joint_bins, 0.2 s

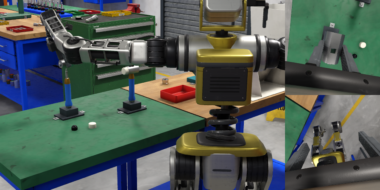R joints 119 35 -71 105 -54 116 -97, 317 -128 413, 0 0 -100, 0 -100 0, 110. L joints 72 83 -49 56 -88 104 -72, 374 626 239, 20 -22 -95, -73 -69 0, 36. Torso joints 402. Base. Camera -1504 145 689, 95 8 -30, 8 -100 -1

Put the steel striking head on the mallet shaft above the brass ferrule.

128 128 128 128 128 128 128 255 122 130 126 130 133 122 128 59 128 128 128 128
